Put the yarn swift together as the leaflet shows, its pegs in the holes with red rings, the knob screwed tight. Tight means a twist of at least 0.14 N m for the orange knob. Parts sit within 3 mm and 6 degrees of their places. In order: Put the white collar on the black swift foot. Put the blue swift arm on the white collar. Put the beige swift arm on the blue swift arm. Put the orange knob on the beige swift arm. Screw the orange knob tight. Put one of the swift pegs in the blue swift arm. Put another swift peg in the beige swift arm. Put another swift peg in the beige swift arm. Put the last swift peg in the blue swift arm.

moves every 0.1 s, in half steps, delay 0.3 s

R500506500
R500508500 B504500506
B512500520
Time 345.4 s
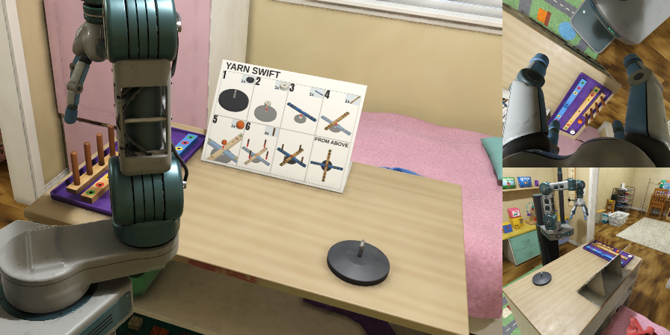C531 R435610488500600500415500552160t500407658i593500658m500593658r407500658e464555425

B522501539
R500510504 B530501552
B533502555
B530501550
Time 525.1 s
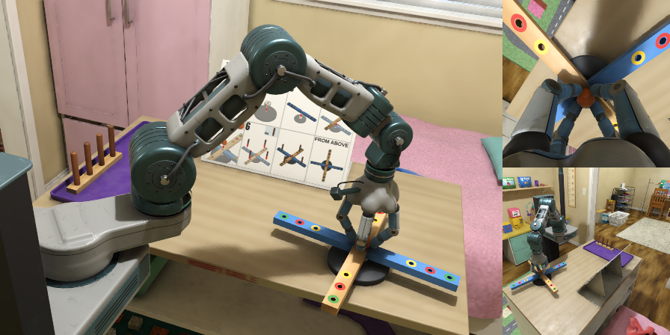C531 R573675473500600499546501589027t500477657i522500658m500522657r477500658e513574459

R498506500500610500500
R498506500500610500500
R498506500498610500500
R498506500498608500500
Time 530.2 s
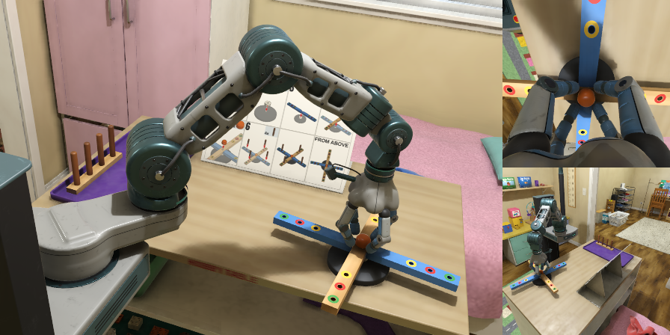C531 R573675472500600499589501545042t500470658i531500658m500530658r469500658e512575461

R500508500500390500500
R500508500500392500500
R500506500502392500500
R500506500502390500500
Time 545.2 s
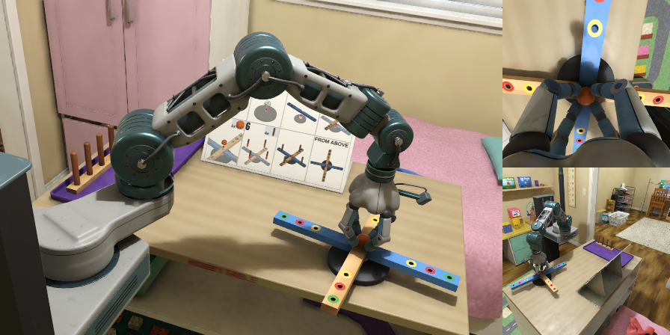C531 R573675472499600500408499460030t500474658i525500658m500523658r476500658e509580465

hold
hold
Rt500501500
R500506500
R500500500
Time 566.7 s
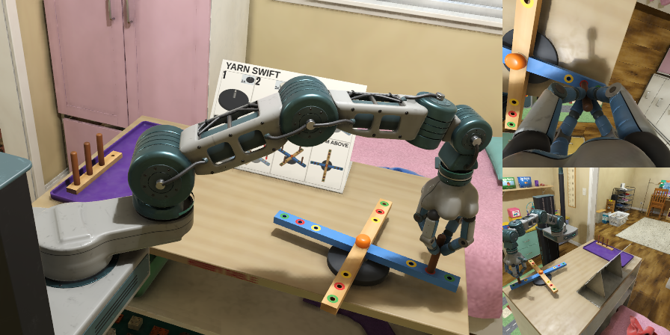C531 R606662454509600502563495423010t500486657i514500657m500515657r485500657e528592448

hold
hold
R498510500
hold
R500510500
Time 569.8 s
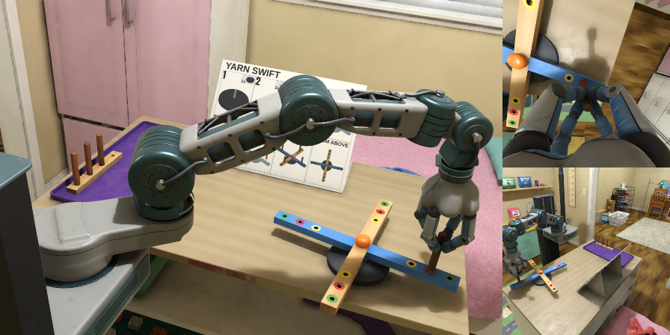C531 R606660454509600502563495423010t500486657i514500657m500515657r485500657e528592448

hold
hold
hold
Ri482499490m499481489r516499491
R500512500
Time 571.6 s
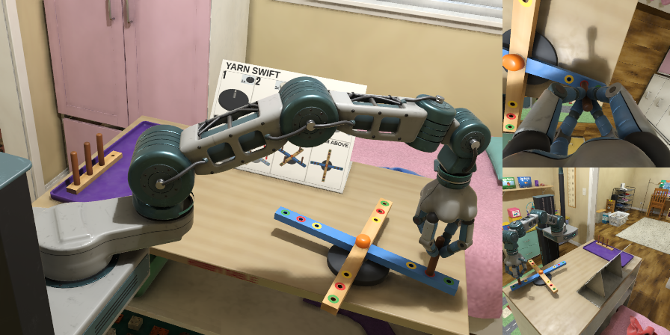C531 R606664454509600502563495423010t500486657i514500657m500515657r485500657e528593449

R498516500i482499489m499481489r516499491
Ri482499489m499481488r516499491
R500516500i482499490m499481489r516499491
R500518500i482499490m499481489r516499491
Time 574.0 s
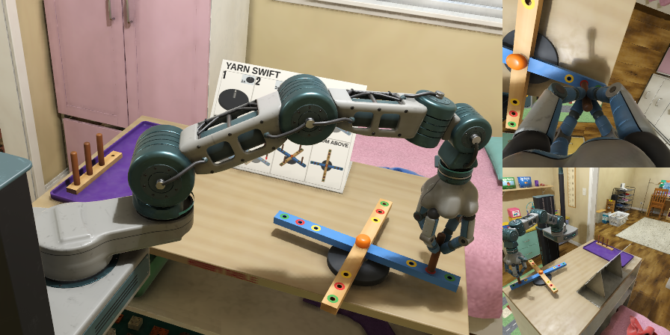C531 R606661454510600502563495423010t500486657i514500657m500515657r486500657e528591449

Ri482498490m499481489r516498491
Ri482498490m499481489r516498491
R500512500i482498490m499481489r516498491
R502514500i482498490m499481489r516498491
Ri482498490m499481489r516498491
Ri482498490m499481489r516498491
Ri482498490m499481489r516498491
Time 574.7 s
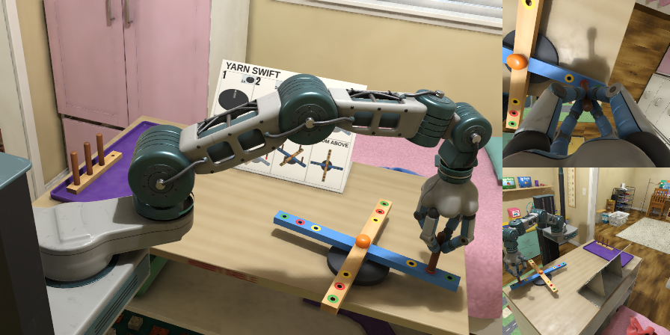C531 R606661454510600502563495423010t500486657i514500657m500515657r486500657e528591448

Ri482498490m499481489r516498491
Ri482498490m499481489r516498491
Ri483498490m499482490r515498492
Rt500505498i492499496m499491496r507499497
Rt500499500i501500500m500501500r499500500
Rt500497500i502500500m500502500r498500500
Rt500496500i504500500m500504500r496500500
Rt500488500i511500500m500511500r489500500
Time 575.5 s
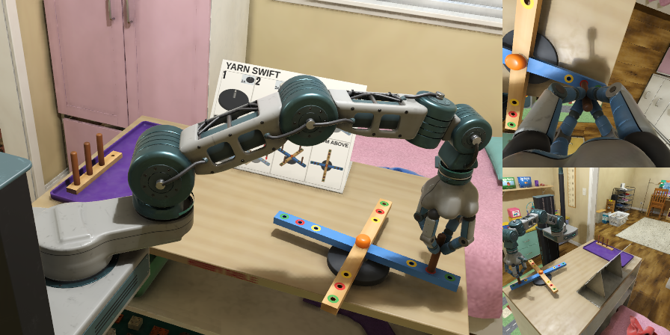C531 R606662454510600502563495423011t500485657i515500657m500515657r485500657e528592448

Ri511500500r488500500
Rt500492500i508500500r492500500
Rm500503500
hold
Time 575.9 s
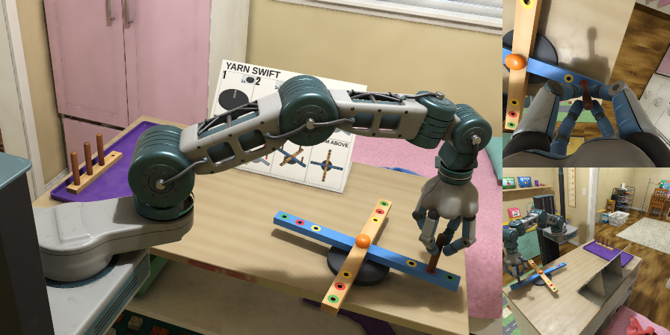C531 R606662454510600502563495423026t500477657i522500657m500522658r478500657e528592448

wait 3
R500506500
R498502500
R498494500
R500486500
R502478500
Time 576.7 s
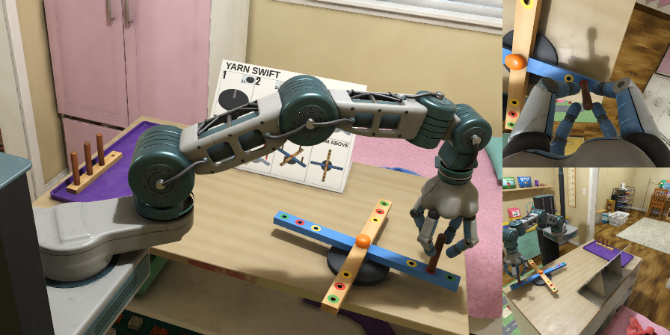C531 R606662454510600502563495423036t500472657i527500657m500527658r473500657e528592448

R500472498
R498472500
R498476502
R498486502
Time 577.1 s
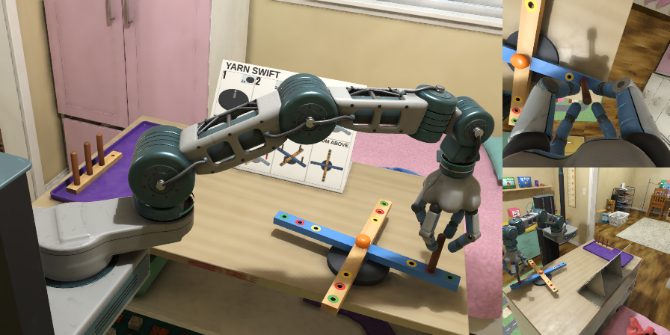C531 R606657454510600502563495423036t500472657i527500657m500527658r473500657e528591448

hold
hold
hold
R494506502
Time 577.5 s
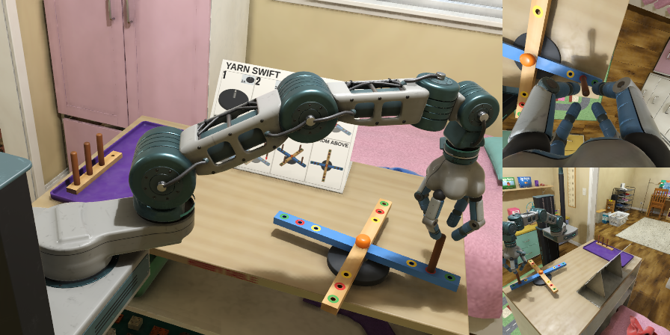C531 R606651454510600502563495423036t500472657i527500657m500527658r473500657e528590448

R486502506500498500500
R474500515500496500500
R461500523500494500500
R445498529500492500500
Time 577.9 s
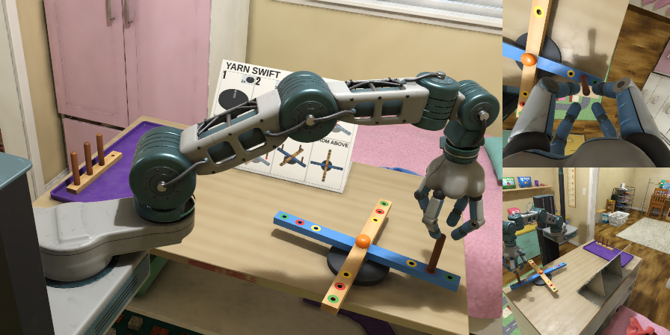C531 R605650454510600502563495423036t500472657i527500657m500527658r473500657e527589448

R431496534500492500500
R417498544500490502500
R409502554498486502500
R406506560498484502500
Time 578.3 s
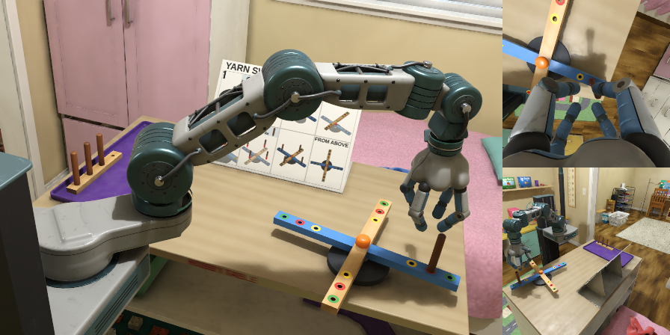C531 R598649459510599502567495425036t500472657i527500657m500527658r473500657e519580452

R404508560500482502500
R403510555500482502500
R401512553500482502500
R405510556500482502500
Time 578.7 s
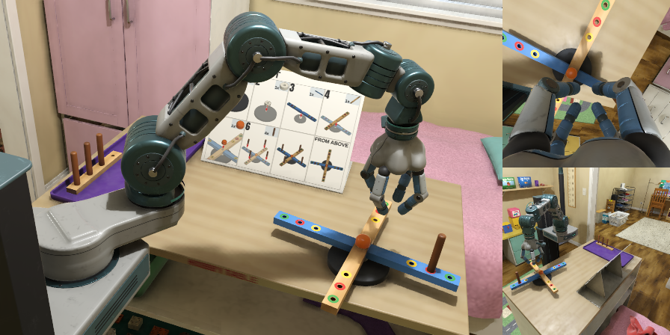C531 R579647470510599503573495432036t500472657i527500657m500527658r473500657e503568459

R409506554500482502500
R409504552498482502500
R407506550498480502500
R405510550500480502500
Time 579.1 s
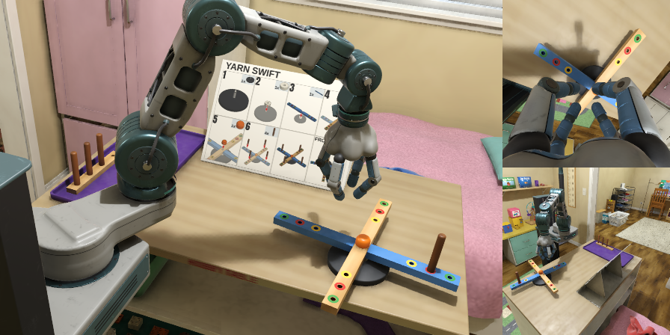C531 R558648482509599505582495443036t500472657i527500657m500527658r473500657e485561465

R405512548500480502500
R405512552500480502500
R405512556500480502500
R405512554500480502500
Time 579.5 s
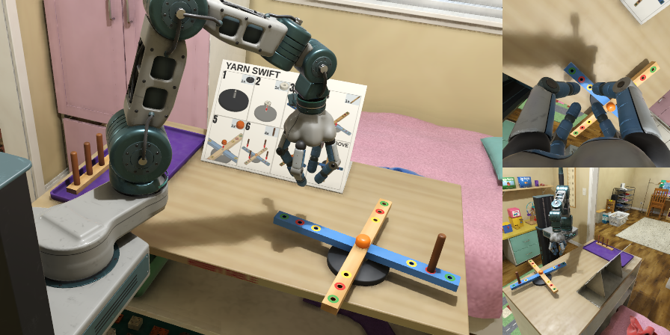C531 R538648493508600505589495455036t500472657i527500657m500527658r473500657e469557468

R403510551500480502500
R399510549500480502500
R397510549500480502500
R399508551500478502500
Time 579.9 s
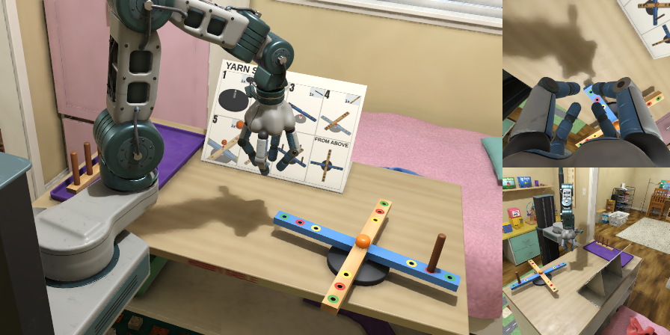C531 R517649505507600506595495469036t500472657i527500657m500527658r473500657e454555469

R401508553500478502500
R403512553500478502500
R403514551500478500500
R405516548500476500500
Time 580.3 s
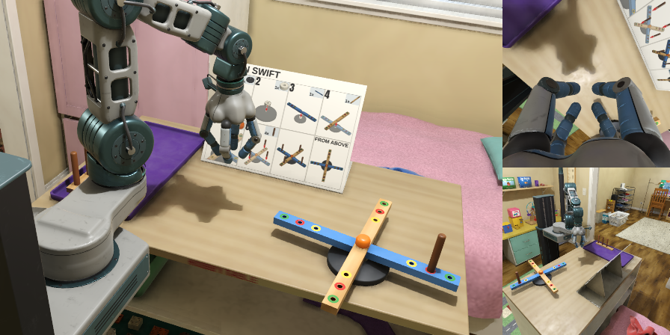C531 R495649516506600507599495484036t500472657i527500657m500527658r473500657e442555468

R405518546500476502500
R405516546500478502500
R403514545502478502500
R401512545502478502500
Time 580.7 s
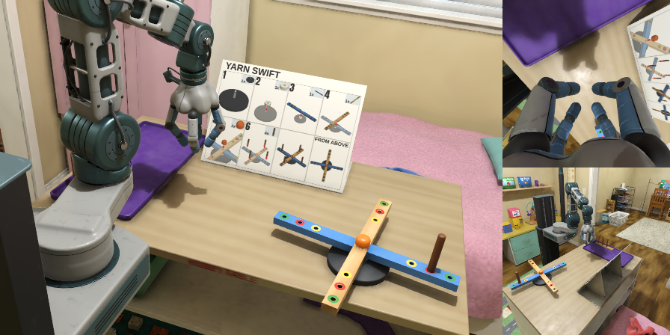C531 R474650527505600508600495501036t500472657i527500657m500527658r473500657e434555469

R403512545500478500500
R403514545500480500500
R401516543500482502500
R403516539502482502500
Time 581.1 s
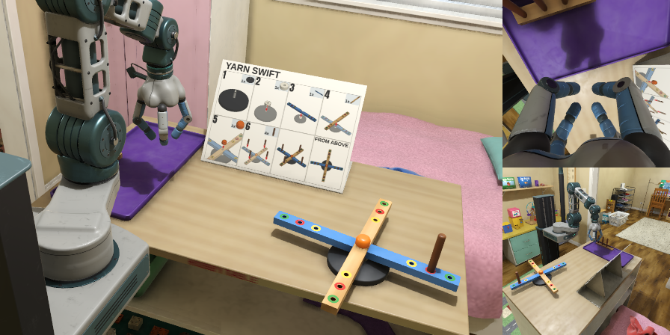C531 R453652537502600508598496518036t500472657i527500657m500527658r473500657e428555471

R407518538502482500500
R413522536500486500500
R423526534500488502500
R437526528502490502500
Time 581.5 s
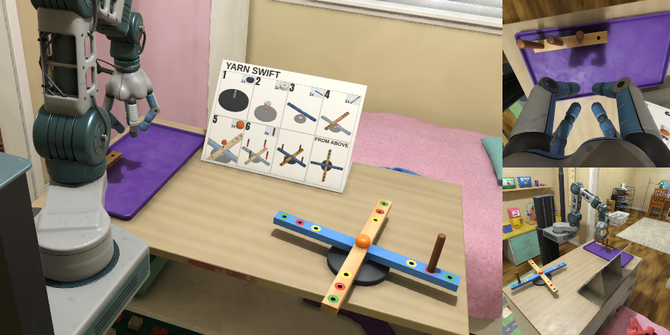C531 R432653546501600508595496532036t500472657i527500657m500527658r473500657e423555477

R453522523502492502500
R470518515
R482516510500498500500
hold
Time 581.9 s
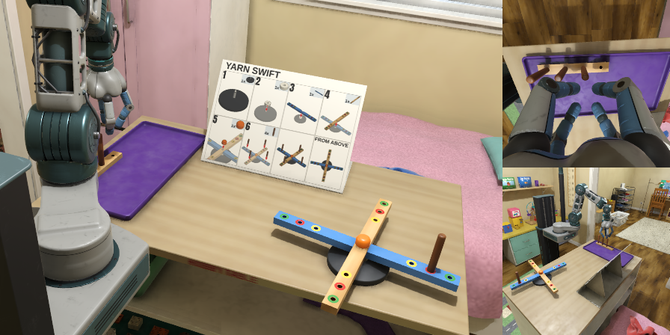C531 R415657553500600508591497540036t500472657i527500657m500527658r473500657e417557485

hold
hold
hold
hold
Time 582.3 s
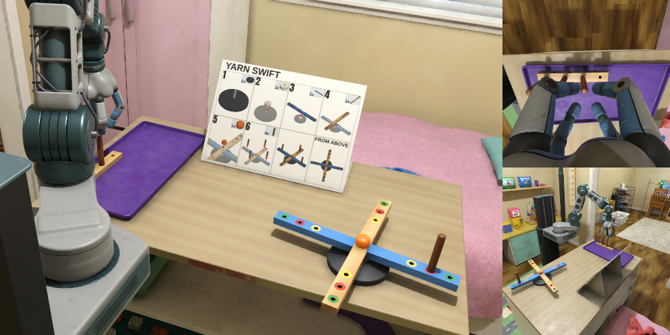C531 R410659556500600508591497542036t500472657i527500657m500527658r473500657e416558488

hold
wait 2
R500514500
R500520498
R500530498
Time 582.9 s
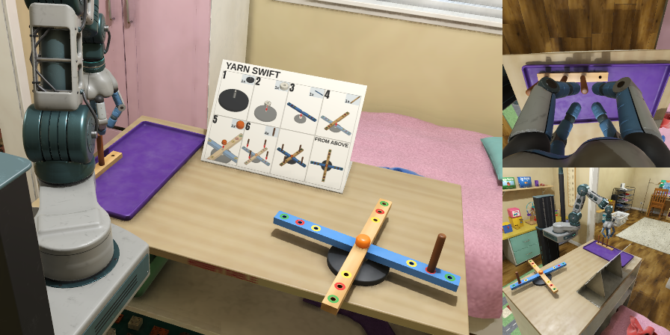C531 R410659556500600508591497542036t500472657i527500657m500527658r473500657e416558488

R500536500
R500538500
R500538498
R500536498
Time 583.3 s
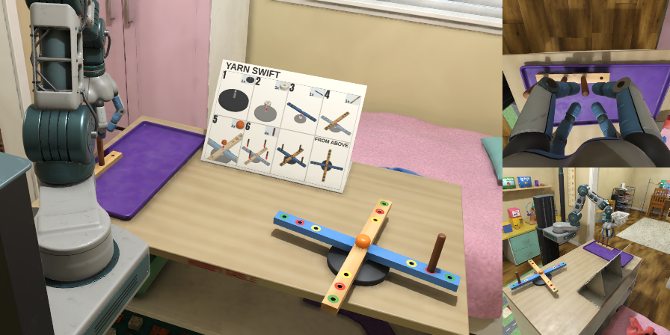C531 R410662556500600508591497542036t500472657i527500657m500527658r473500657e415559489

R500534500
R500528500
R500522500
hold
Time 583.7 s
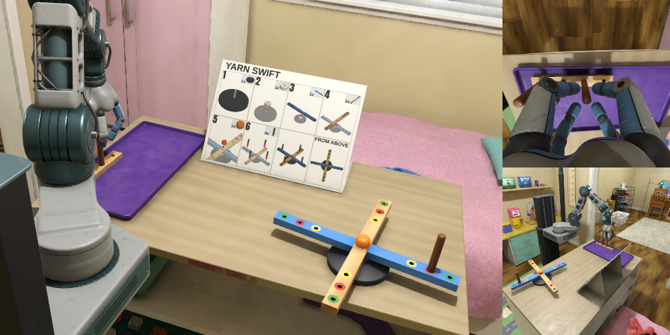C531 R410668555500600508591497542036t500472657i527500657m500527658r473500657e415560493

R500510500
hold
hold
hold
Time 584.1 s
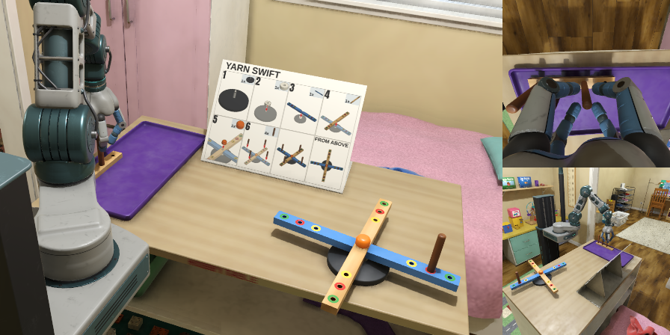C531 R410671556500600508591497542036t500472657i527500657m500527658r473500657e415561495

Rt500505500i496500500m500495500r504500500
hold
Rt500505500i496500500m500495500r504500500
Rt500505500i496500500m500494500r504500500
Rt500505500i496500500m500495500r504500500
Rt500505500i496500500m500494500r504500500
Rt500505500i496500500m500494500r504500500
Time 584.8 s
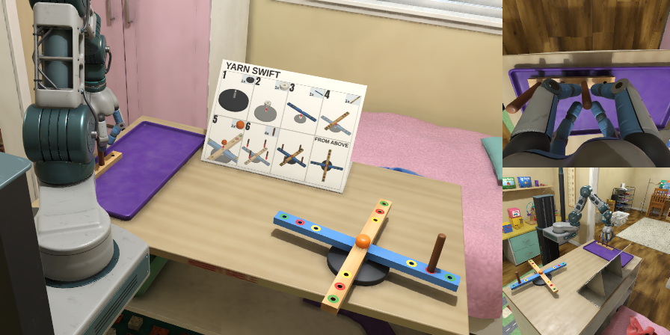C531 R410671555500600508591497542027t500477657i524500657m500523658r476500657e415561495

Rt500505500i496500500m500494500r504500500
Rt500505500i496500500m500494500r504500500
Rt500500499i495500500m500499499r504500500
Rt500499499i501500500r504500500
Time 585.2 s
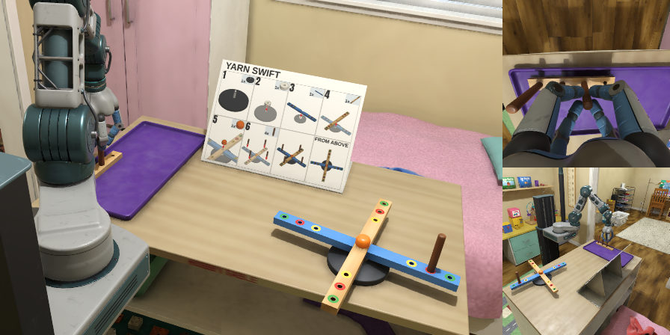C531 R410671555500600508591497542015t500483657i520500657m500517658r480500657e415561495

Rr504500500
Rt500503499i496500498m500494498r502500499
Rt500508497i487500495m500488495r508500496
Rt500510496i483500493m500485493r511500494
Ri485500493r511500494
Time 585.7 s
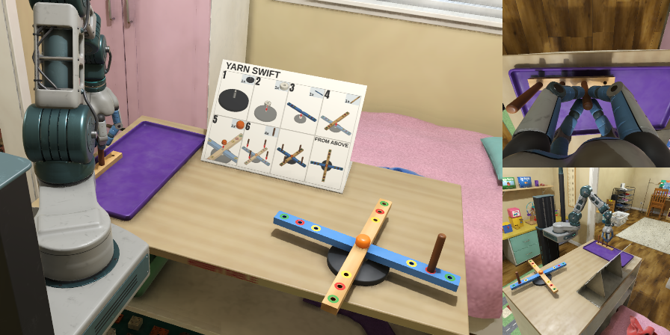C531 R410671555500600508591497542014t500483657i518500658m500516658r485500658e415561495

hold
hold
hold
R500504500
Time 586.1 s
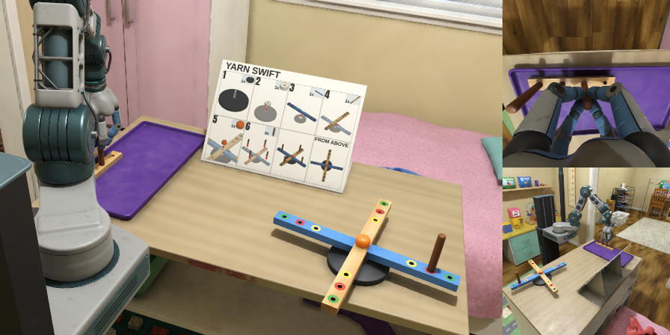C531 R410671555500600508591497542011t500485657i516500658m500514658r486500657e415561495

R500502500
R500502500
R500502500
R500498500
R500496500
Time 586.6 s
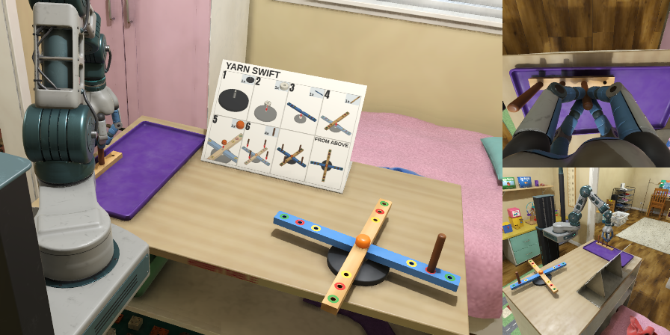C531 R410670555500600508591497542011t500485657i516500658m500514658r486500657e415561494

R500498500
R500500500
R500498500
R500500500
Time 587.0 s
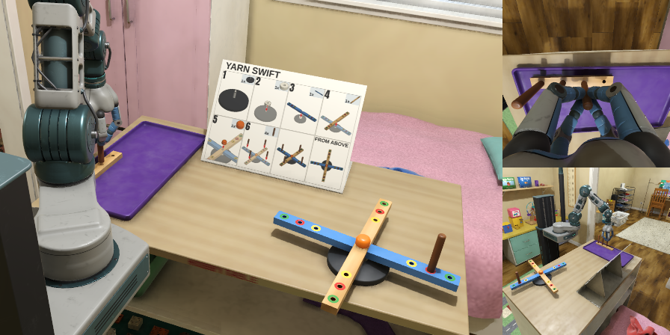C531 R410668555500600509591497542011t500485657i516500658m500514658r486500657e415560493

hold
hold
R506504498
R514500496500502500500
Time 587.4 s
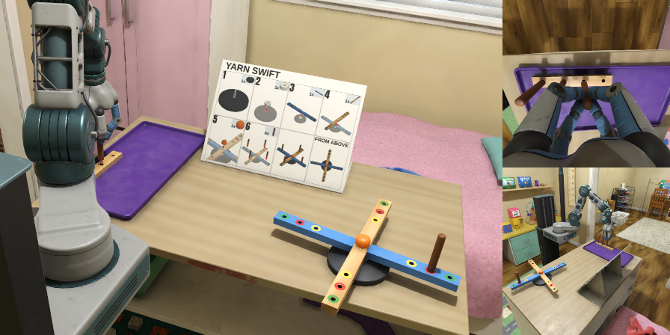C531 R410667556500600509591497542011t500485657i516500658m500514658r486500657e415560492

R526494495500504500500m501486493
R538486495500504500500m501486493
R554480493500508500500m501487493
R568480488500510500500m501487493
R584482482500514500500m502487493
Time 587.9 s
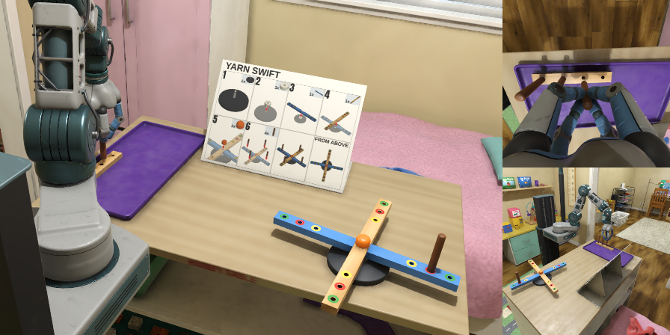C531 R413665555500600509591497541011t500485657i516500658m500514658r486500657e417559491

R595484476500516500500m502487493
R599488475500516500500m502487493
R599492473498516500500m502487494r511499494
R597498469498518500500m502487494r511499494
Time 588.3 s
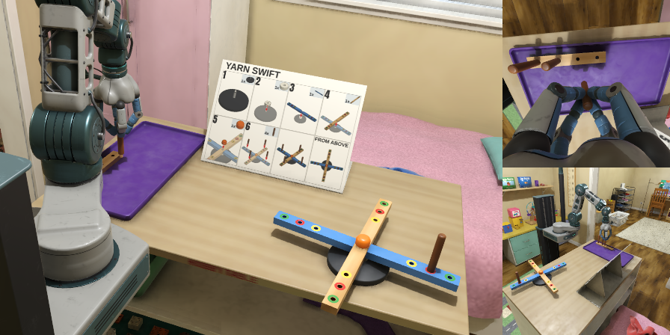C531 R427659552500600509594497534011t500485657i516500658m500514658r486500657e423557485

R597500467500520500500i485499492m502487494r511499494
R599498467500520500500i485499492m502487493r511499494
R603498467498520498500i485499492m502487493r511499494
R603502467498520498500i485499492m502487493r511499494
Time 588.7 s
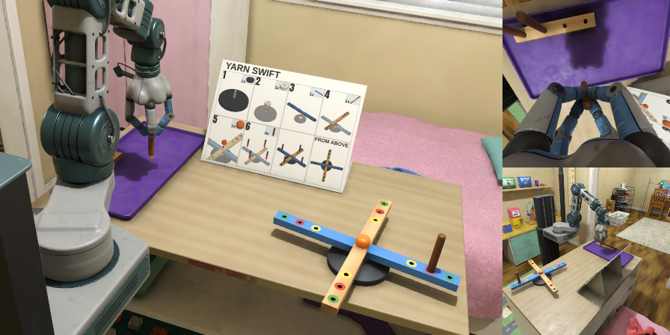C531 R449656546501600509597497522011t500485657i516500658m500514658r486500657e430556480

R601504467500520500500i485499492m502487493
R601502467500520500500i485499492m502487493
R599502465500522498500i485499492m502487494r511499494
R599504463500522498500i485499492m502487494r511499494
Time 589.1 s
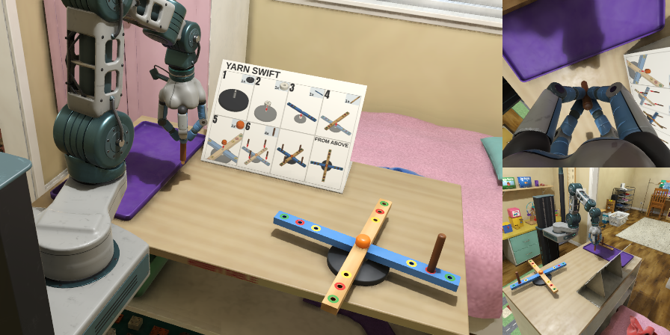C531 R470654539503600508600497507011t500485657i516500658m500514658r486500657e438556478

R601504465500524500500i485499492m502487494r511499494
R603506467500524500500i485499492m502487493r511499494
R603506471500524500500i485499492m502487493r511499494
R603506471500526498500i485499492m502487493r511499494
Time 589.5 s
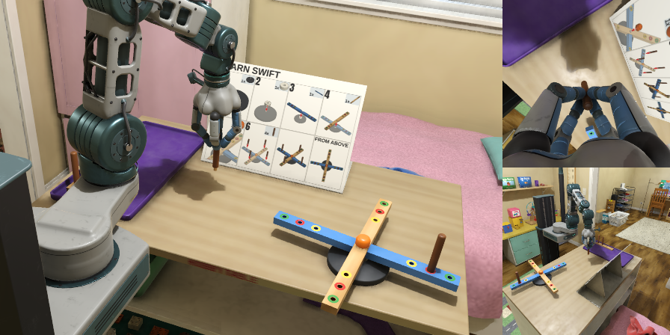C531 R492653531504600508600497492011t500485657i516500658m500514658r486500657e447556478

R603506467500526498500i485499492m502487494r511499494
R599504465500526498500i484499491m502486493r512499493
R597504463500526500500i484499491m502486493r512499493
R597504465500526500500i484499491m502486493r511499493
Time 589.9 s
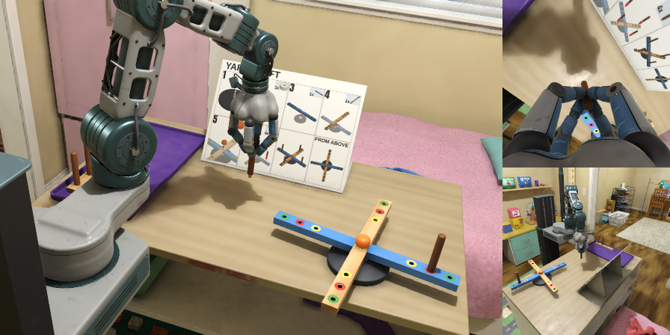C531 R514652524505600507596497473011t500485657i516500658m500514658r486500657e460558479

R599504469500526498500i484499492m502486493r511499494
R603506475500524498500t501509495i483499491m502485492r512499493
R603508479500524498500t501510495i483499490m503484491r513499492
R603508479500524498500t501511494i481499489m503483490r515499491
